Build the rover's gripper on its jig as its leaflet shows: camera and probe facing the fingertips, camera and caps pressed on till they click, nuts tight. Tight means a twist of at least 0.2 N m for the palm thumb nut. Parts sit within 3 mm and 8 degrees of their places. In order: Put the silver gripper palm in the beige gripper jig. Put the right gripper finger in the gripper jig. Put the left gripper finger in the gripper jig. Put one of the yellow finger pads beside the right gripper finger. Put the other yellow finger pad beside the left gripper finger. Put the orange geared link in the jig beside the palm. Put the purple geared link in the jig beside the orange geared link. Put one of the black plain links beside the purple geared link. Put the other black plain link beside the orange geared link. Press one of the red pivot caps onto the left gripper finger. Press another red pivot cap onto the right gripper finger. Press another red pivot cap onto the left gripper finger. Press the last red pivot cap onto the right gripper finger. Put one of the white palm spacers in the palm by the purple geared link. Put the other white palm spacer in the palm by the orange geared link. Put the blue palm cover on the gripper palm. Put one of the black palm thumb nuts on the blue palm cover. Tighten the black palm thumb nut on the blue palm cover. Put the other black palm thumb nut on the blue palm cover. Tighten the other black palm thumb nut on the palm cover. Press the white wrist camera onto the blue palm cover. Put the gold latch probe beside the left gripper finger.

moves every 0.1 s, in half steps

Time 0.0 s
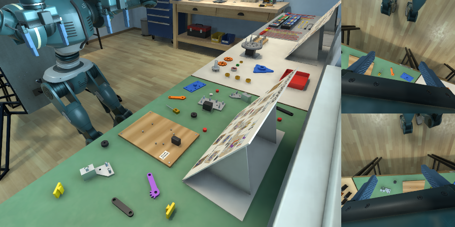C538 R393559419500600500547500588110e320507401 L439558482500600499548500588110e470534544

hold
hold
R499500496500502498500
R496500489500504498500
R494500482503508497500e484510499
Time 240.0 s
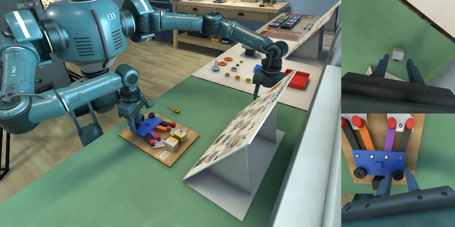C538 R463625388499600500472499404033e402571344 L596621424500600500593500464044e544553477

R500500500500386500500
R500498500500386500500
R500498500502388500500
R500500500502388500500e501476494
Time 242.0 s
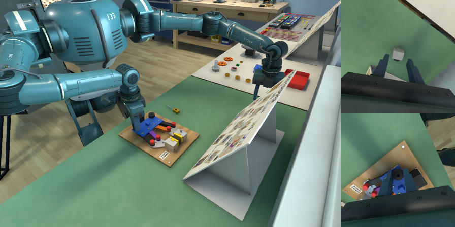C538 R463625388499600500451500587026e406555342 L596621424500600500593500464044e544553477

hold
hold
hold
R500498500500546498500e500494500
R500498500500592498500
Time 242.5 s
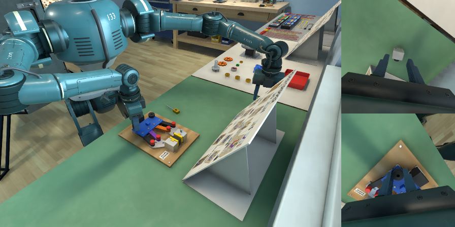C538 R463625388500600500471500596026e406554342 L596621424500600500593500464044e544554477

R500498500500610500500
R502498500500612500500
R500498500500614500500
R500500500500614500500
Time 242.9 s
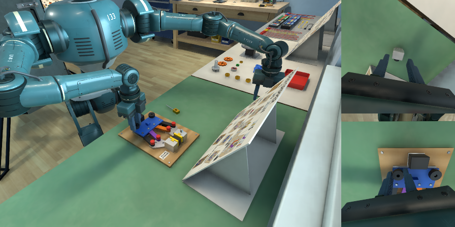C538 R463625388499600500551501586026e405557342 L596621424500600500593500464044e544554477

R500500500500612500500
R500500500500612500500
R500500498500612500500
R500498498500614500500
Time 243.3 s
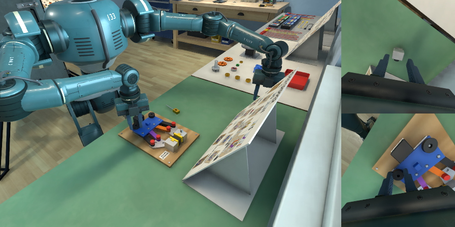C538 R463625388500600500598500520026e404560342 L596621424500600500593500464044e544554477

R500498500500614500500
R500498500500612500500
R500500500500612498500
R500500500500614498500
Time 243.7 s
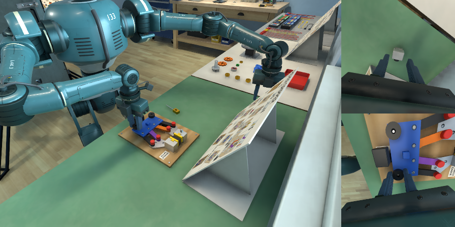C538 R463625388500600500581500441026e404563342 L596621424500600500593500464044e544554477

R500498500502614500500
R500498500502612500500
R500500500500612500500
R500500500500612500500
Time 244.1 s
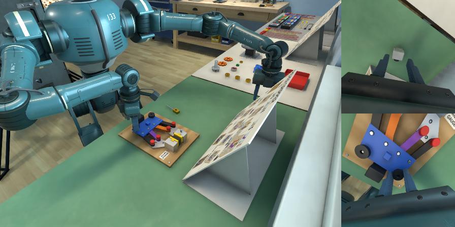C538 R463625388500600500511500401026e403567343 L596621424500600500593500464044e544554477

R500498500500614500500
R500498500500614500500
R500500500500612498500
R500500500500612498500
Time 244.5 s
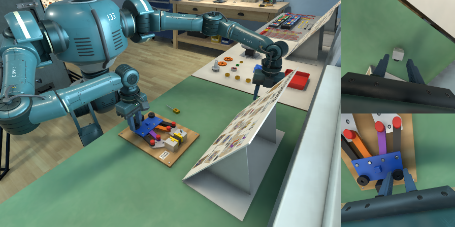C538 R463625388500600499434499425026e402572344 L596621424500600500593500464044e544554477

R500498500502612500500
R500498500502614500500
R500500500500614498500
R500500500500612498500
